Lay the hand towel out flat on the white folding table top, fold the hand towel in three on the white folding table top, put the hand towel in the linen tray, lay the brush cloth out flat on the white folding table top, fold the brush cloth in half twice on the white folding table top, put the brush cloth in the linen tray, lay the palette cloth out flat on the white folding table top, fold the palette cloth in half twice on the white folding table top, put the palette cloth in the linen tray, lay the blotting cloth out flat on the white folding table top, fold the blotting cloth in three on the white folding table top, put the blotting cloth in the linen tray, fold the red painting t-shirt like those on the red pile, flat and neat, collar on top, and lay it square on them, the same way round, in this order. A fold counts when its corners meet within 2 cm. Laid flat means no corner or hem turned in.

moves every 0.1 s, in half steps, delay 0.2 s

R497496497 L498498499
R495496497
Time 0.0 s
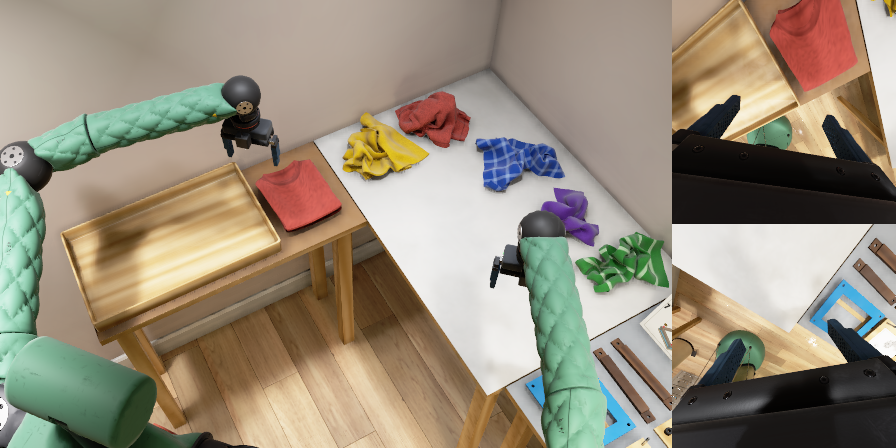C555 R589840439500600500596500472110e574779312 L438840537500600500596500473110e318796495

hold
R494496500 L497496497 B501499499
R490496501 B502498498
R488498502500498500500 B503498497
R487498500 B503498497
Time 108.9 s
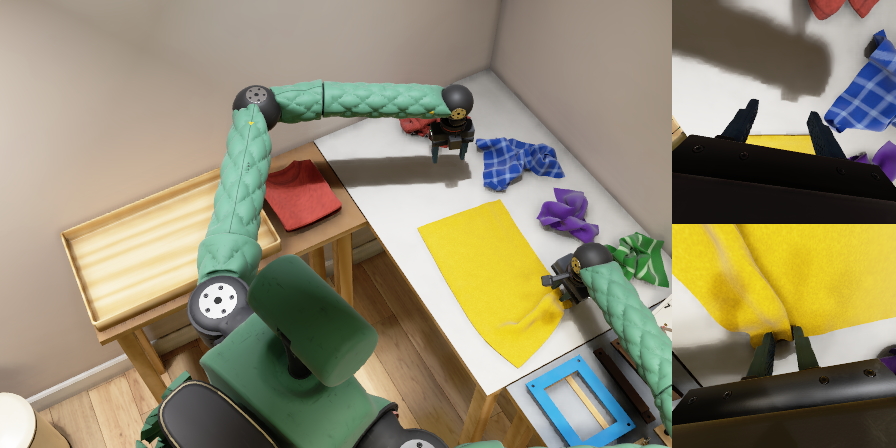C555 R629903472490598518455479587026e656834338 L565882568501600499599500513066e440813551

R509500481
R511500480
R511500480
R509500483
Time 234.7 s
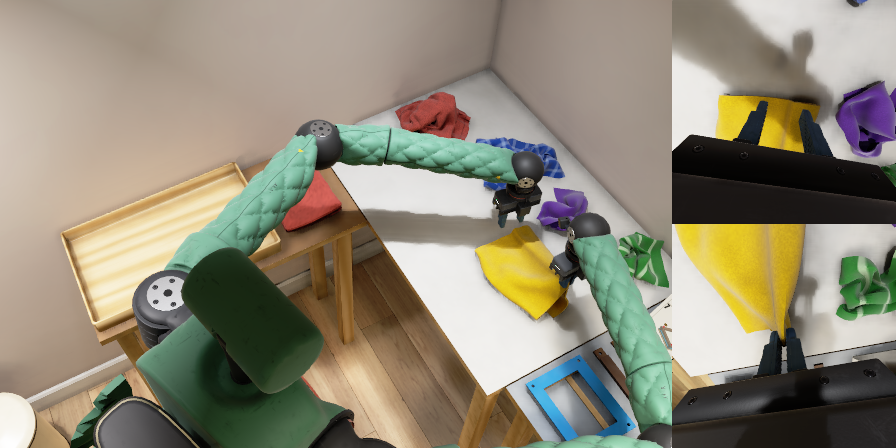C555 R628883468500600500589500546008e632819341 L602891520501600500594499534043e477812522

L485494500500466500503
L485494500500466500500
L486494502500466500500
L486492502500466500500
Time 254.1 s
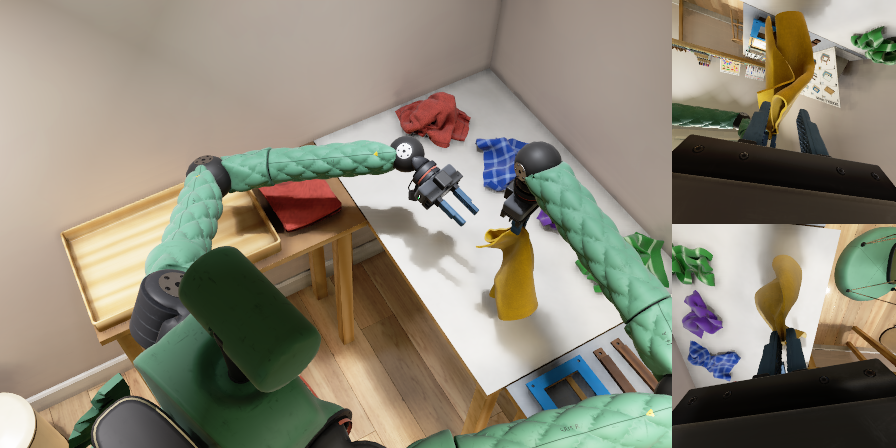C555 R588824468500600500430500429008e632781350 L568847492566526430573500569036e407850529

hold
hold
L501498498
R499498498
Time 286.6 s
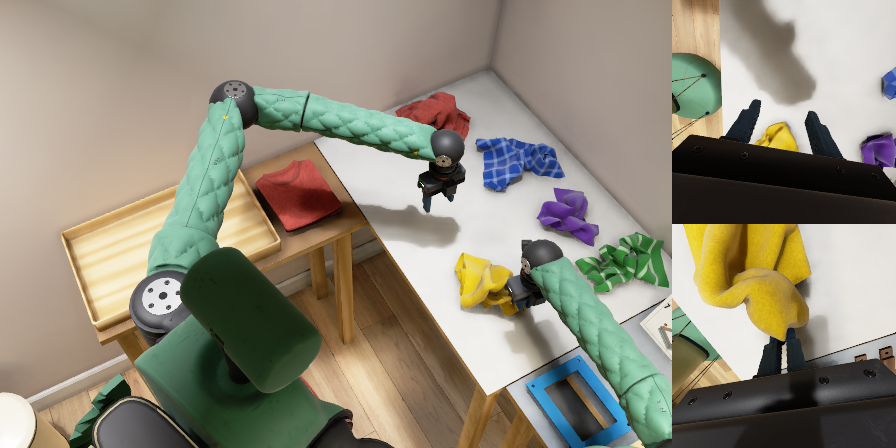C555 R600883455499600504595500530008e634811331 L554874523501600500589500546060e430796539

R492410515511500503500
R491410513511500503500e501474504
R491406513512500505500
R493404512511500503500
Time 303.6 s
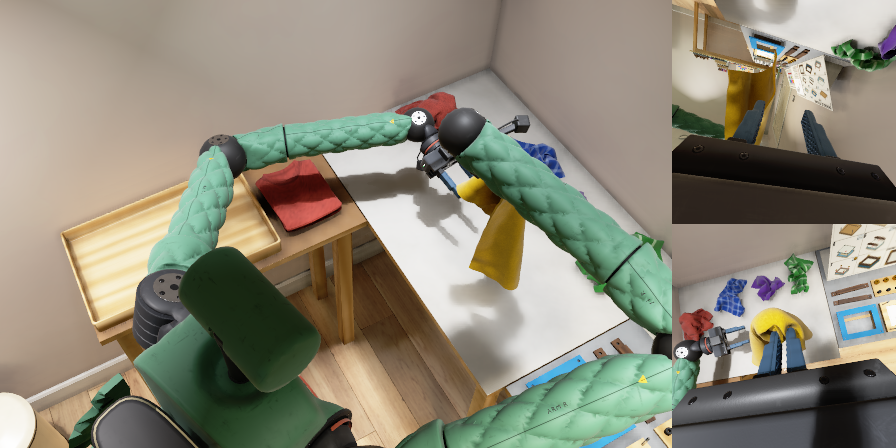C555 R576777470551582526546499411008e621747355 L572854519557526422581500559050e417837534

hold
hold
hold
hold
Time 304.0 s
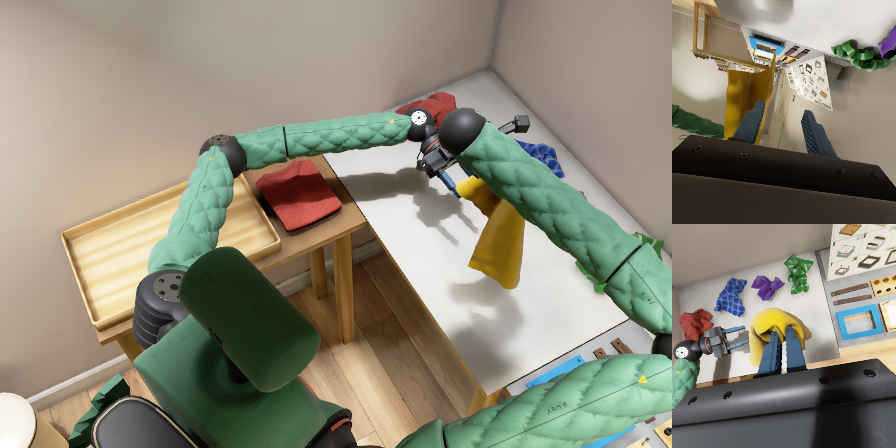C555 R576777470551582526546499411008e621747355 L572854519557526422581500559050e417837534

hold
hold
hold
hold
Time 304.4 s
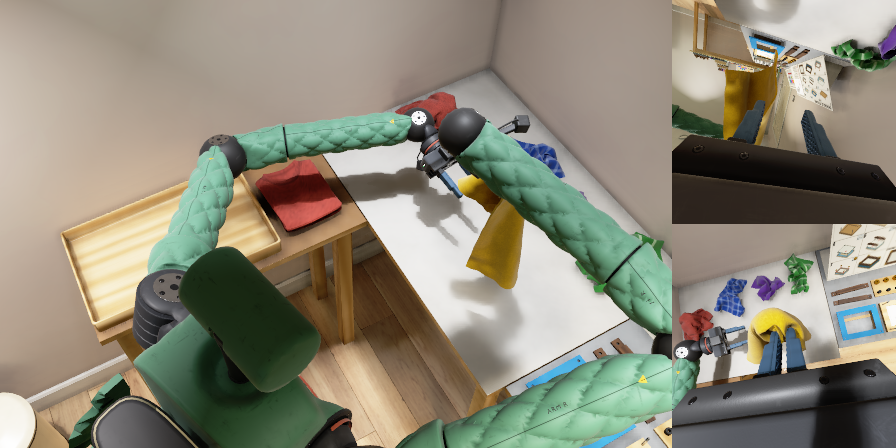C555 R576777470551582526546499411008e621747355 L572854519557526422581500559050e417837534

hold
hold
hold
hold
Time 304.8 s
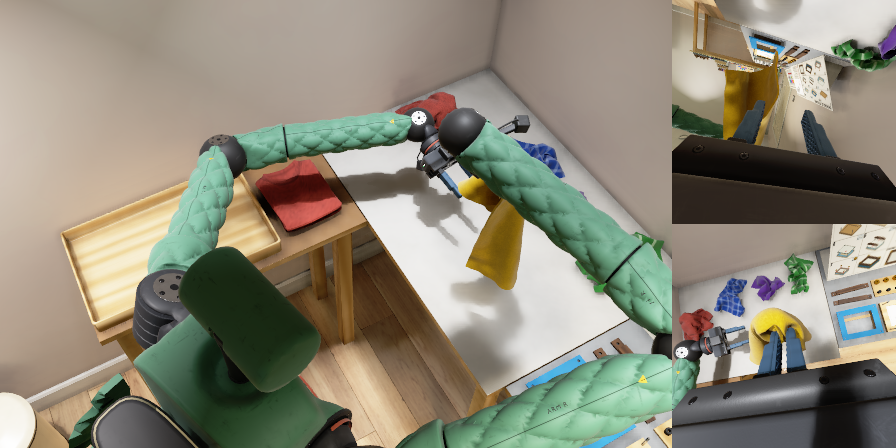C555 R576777470551582526546499411008e621747355 L572854519557526422581500559050e417837534

hold
hold
hold
hold
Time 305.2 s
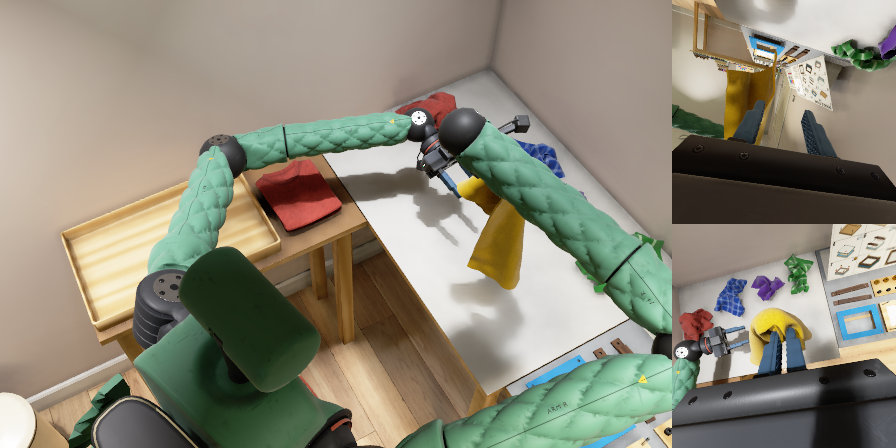C555 R576777470551582526546499411008e621747355 L572854519557526422581500559050e417837534

hold
hold
hold
hold
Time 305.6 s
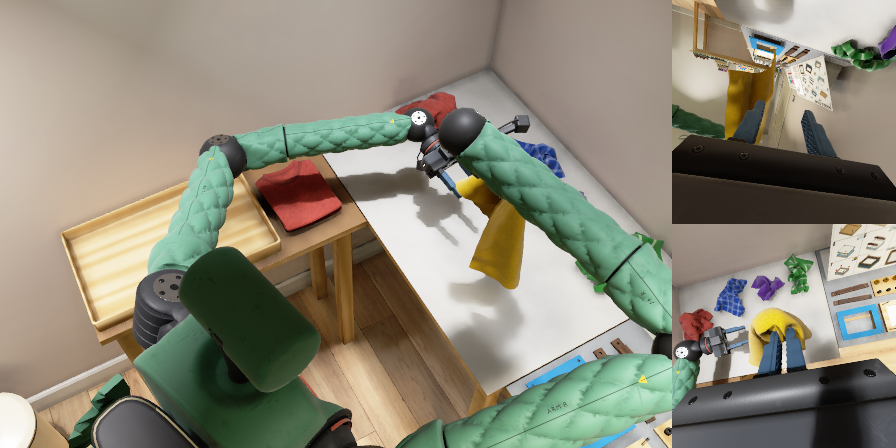C555 R576777470551582526546499411008e621747355 L572854519557526422581500559050e417837534

hold
hold
hold
hold
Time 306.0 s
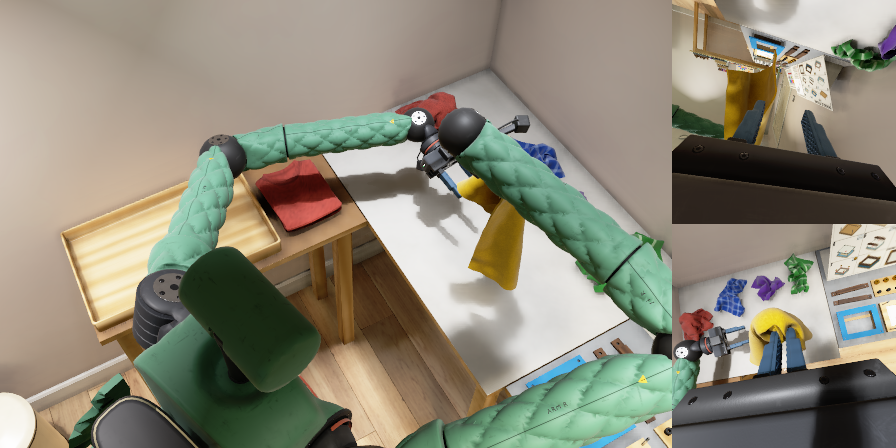C555 R576777470551582526546499411008e621747355 L572854519557526422581500559050e417837534

hold
hold
hold
hold
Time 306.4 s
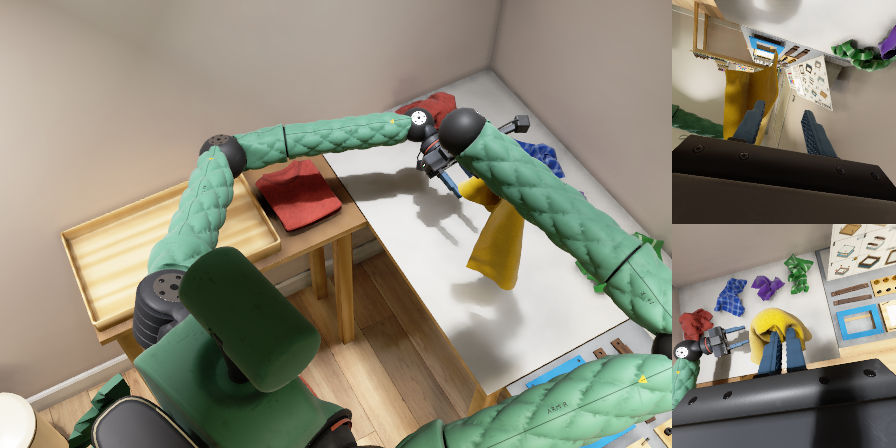C555 R576777470551582526546499411008e621747355 L572854519557526422581500559050e417837534

hold
hold
hold
hold
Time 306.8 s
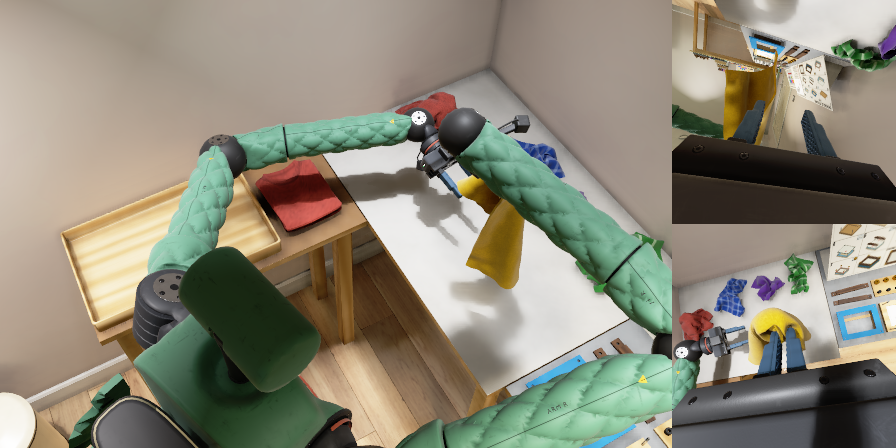C555 R576777470551582526546499411008e621747355 L572854519557526422581500559050e417837534

hold
hold
L499508477505504503500
L502518458508506506500
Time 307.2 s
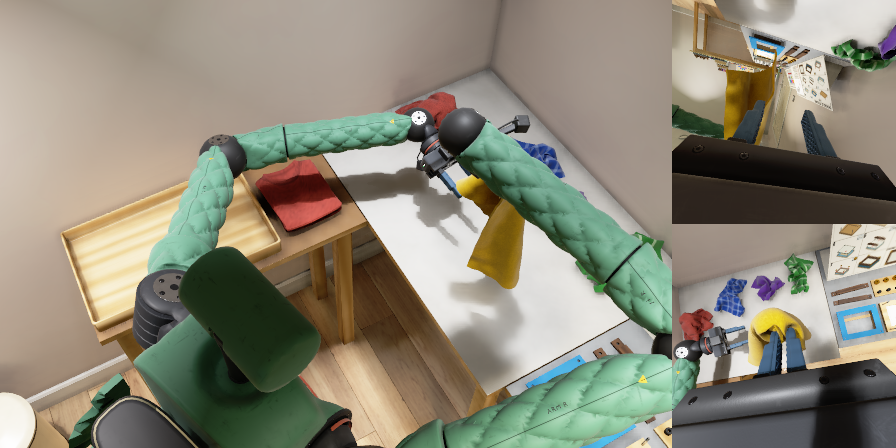C555 R576777470551582526546499411008e621747355 L572854519557526422581500559050e417837534

L503520449511506507500
L502518451510506505500e523492501
L499510469
L498500488502502501500
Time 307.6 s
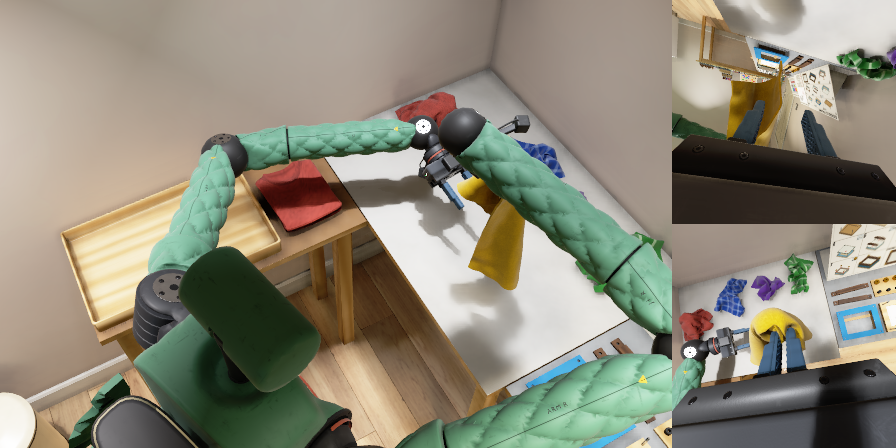C555 R576777470551582526546499411008e621747355 L572858511552533421583500555050e418836534

hold
hold
hold
hold
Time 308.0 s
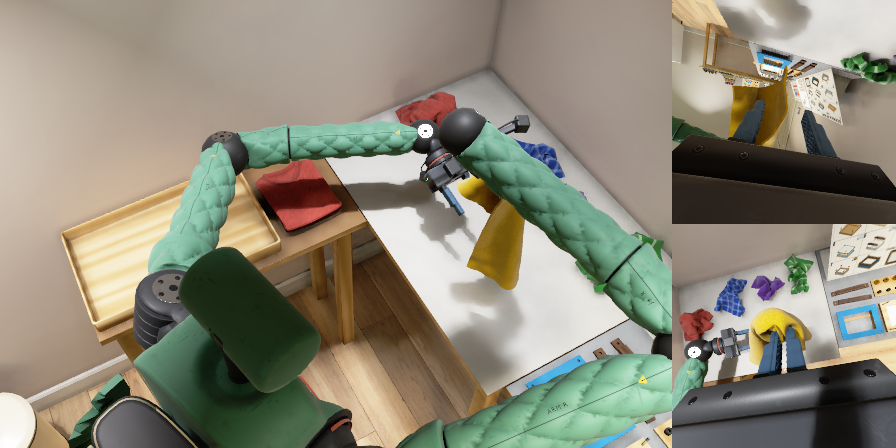C555 R576777470551582526546499411008e621747355 L572859509551534421584499554050e419834535

hold
hold
hold
hold
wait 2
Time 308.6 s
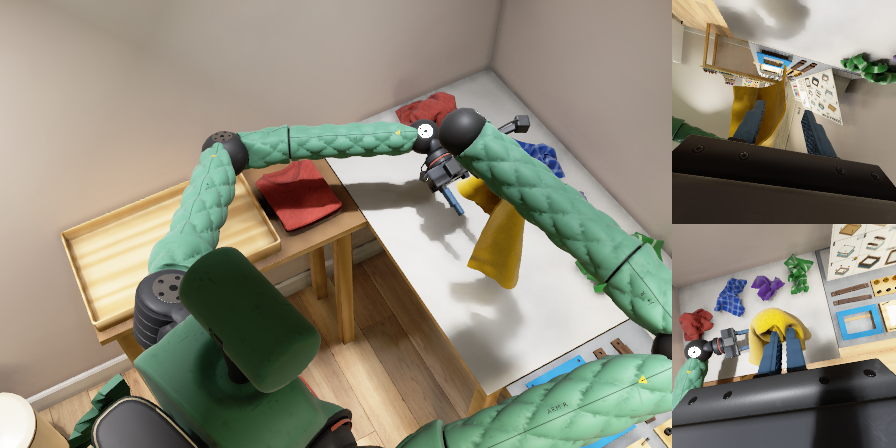C555 R576777470551582526546499411008e621747355 L572859509551534421584499554050e419834535

hold
hold
hold
hold
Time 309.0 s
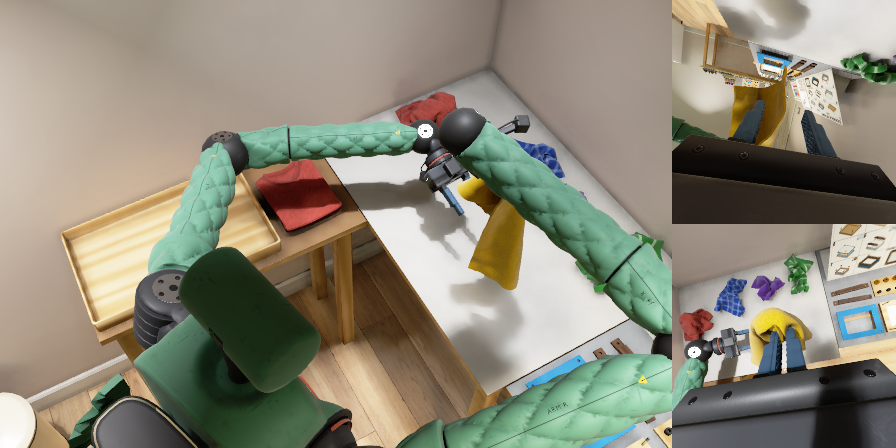C555 R576777470551582526546499411008e621747355 L572859509551534421584499554050e419834535

hold
L506502486490502495503
L513506475479504487495
L516508470475506485500
L516506470475506485491
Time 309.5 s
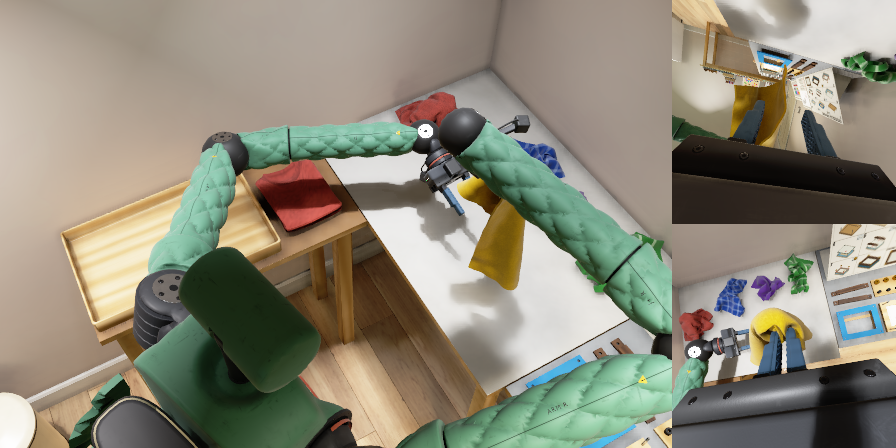C555 R576777470551582526546499411008e621747355 L573859508551532420584500554053e419836534

L515504468478504488500
R499496496 L517502466484504490500
L517500466492502494500
L517498468
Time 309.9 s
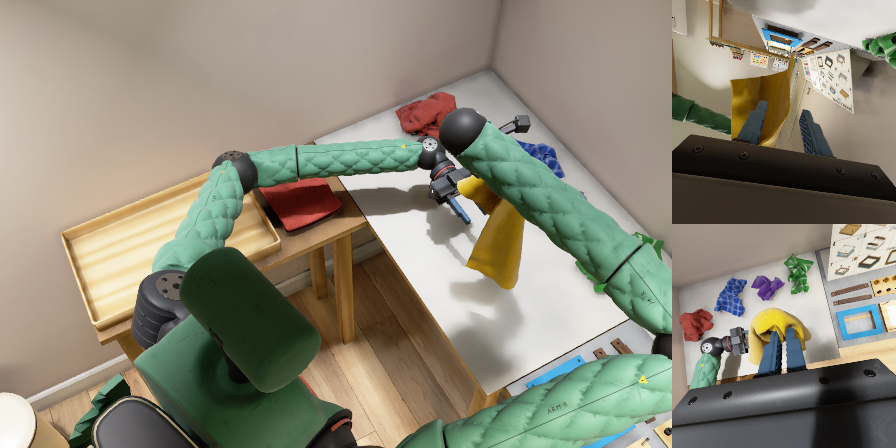C555 R576778470551582525546499411008e621747355 L576862502550512414586500550044e423848529

L517498466
L517500466
L517500466
L517500466e529504493
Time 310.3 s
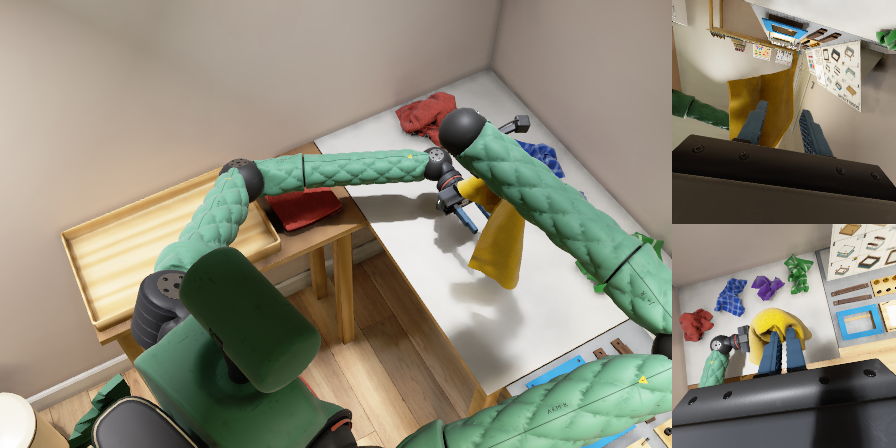C555 R576777470551582526546499411008e621747355 L580862495550507413587500550044e427852527

L512498478
L503498491
hold
hold
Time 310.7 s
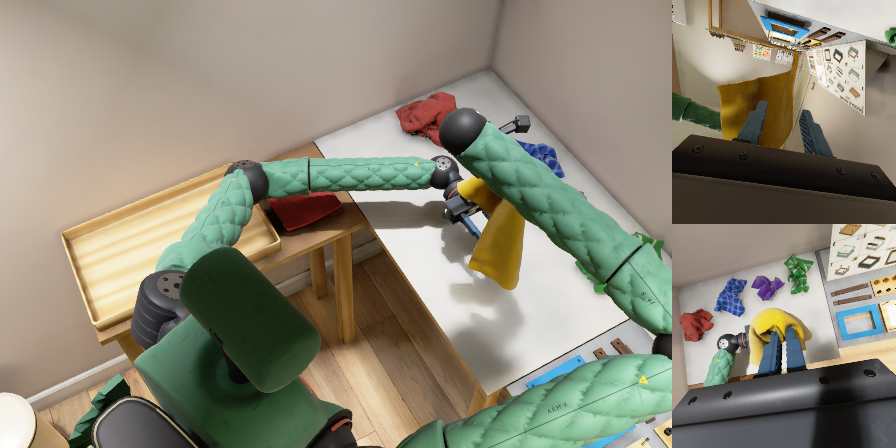C555 R577777470551582526546499411008e621747355 L583862489549507413587500550044e430853527

hold
hold
L498496501
hold
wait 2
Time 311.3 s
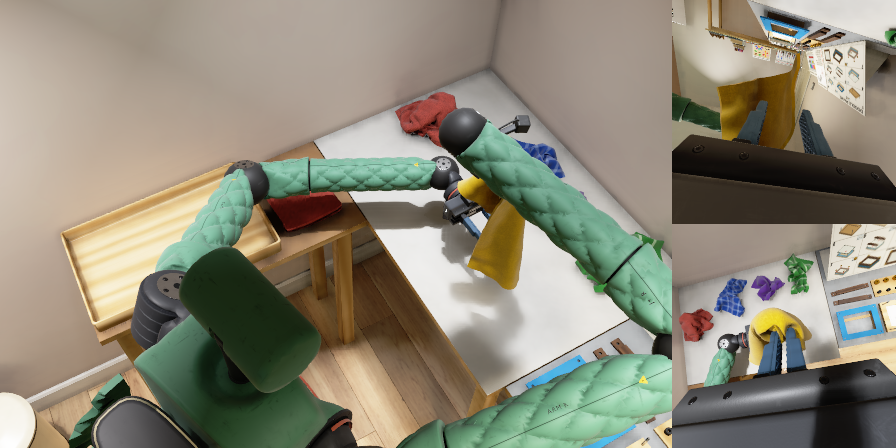C555 R576777470551582526546499411008e621747355 L583863489550507413587500550044e430853526

L505504490500500500503
L510510484
L513514479
L511514480500500500493
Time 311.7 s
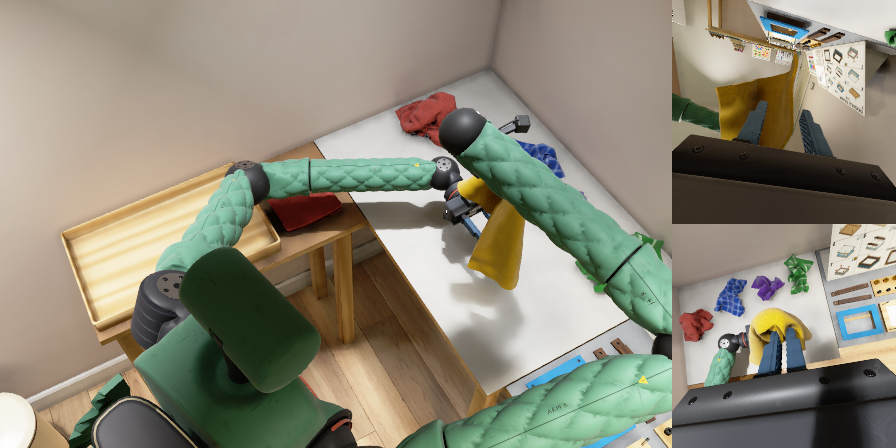C555 R576777470551582526546499411008e621747355 L584863489549507413587500550047e430853526

L512514478
L511512480
L506506486
hold
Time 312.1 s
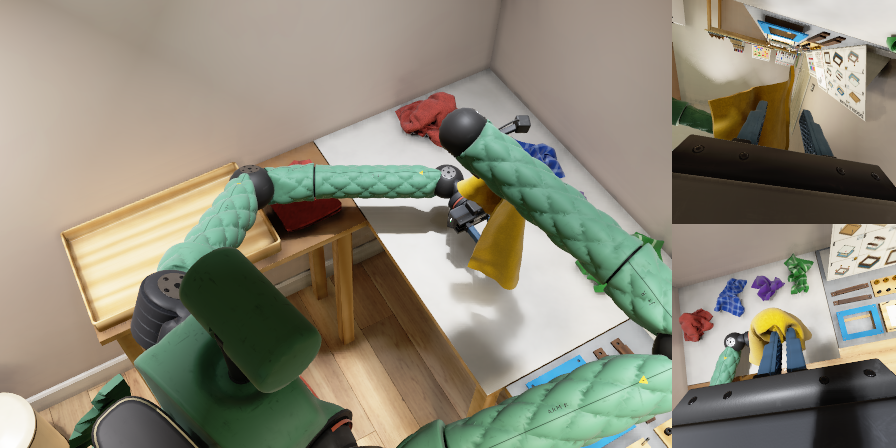C555 R577777470551582526546499411008e621747355 L587867485549507413587500550040e433855525

L499496498
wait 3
L498496499500500500487
hold
hold
L499498498
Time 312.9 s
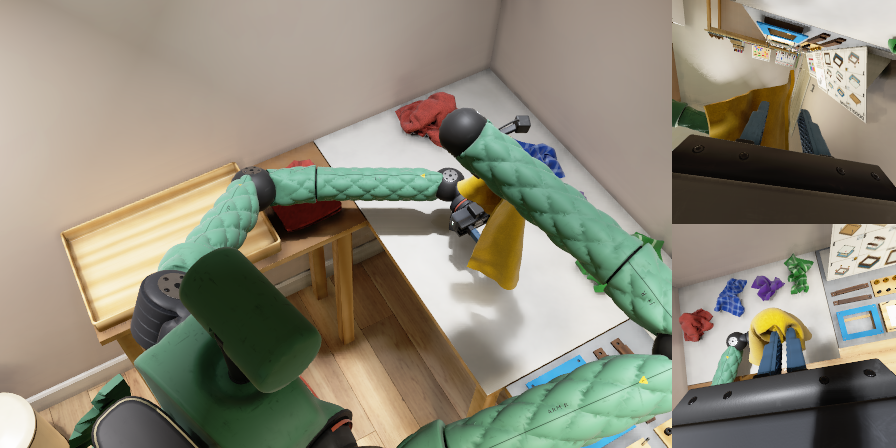C555 R577777470551582526546499411008e621747355 L587868484549507413587500550040e434856524

hold
hold
L499496498500500500486
hold
L499496498502500499487
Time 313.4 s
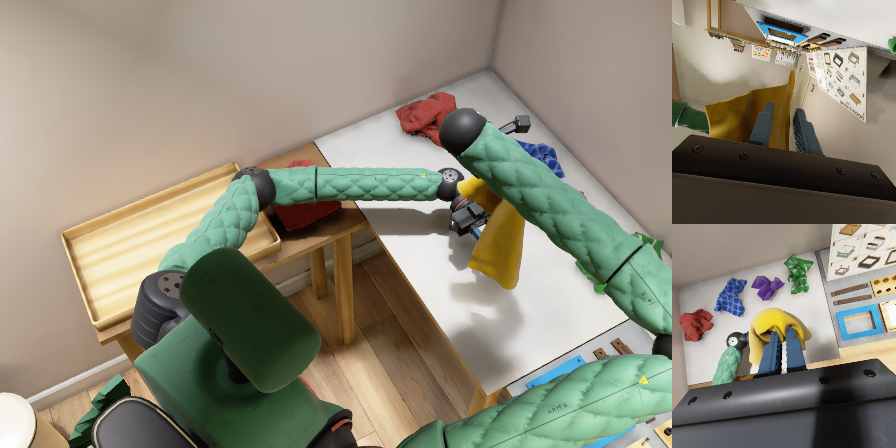C555 R577777470551582526546499411008e621747355 L587868484549507413587500550027e434856524

hold
L498498499500500500500
L498498499
hold
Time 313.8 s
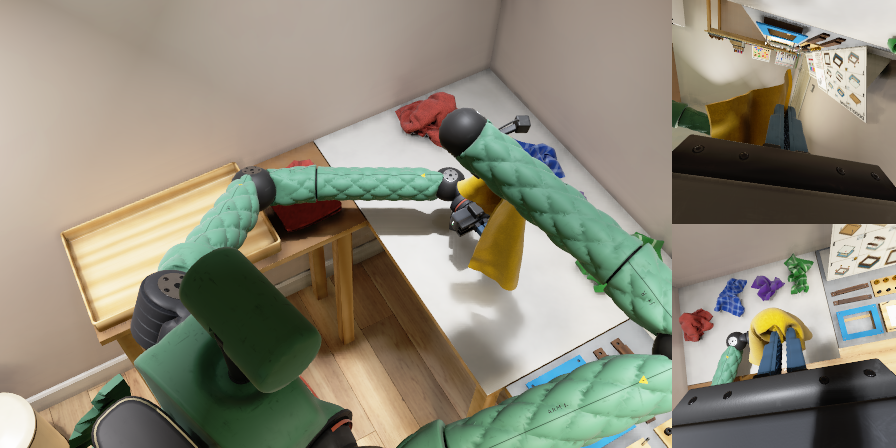C555 R577777470551582526546499411008e621747355 L587868484549508413587500550003e434856524

hold
hold
hold
hold
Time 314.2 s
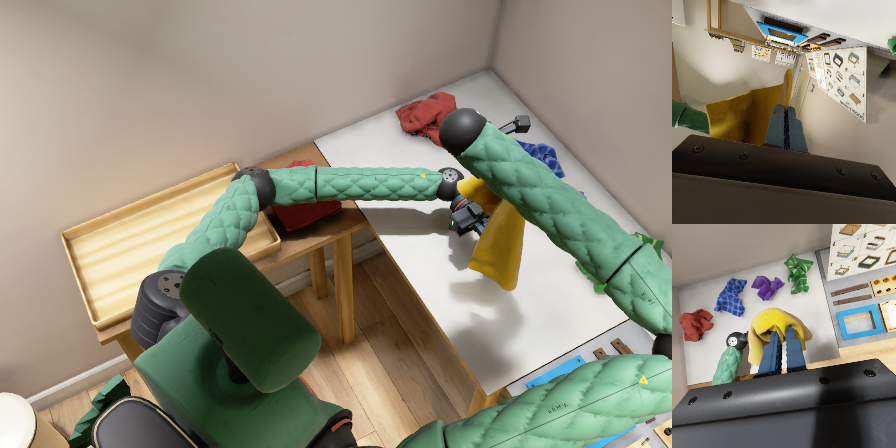C555 R577777470551582526546499411008e621747355 L587868484549507413587500550003e434856524

hold
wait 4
R508508493497488503500 L493488517510500505500
R520518490494474508500e520534469 L485480534520500511500
R527524486492470509500 L482474545525500513500
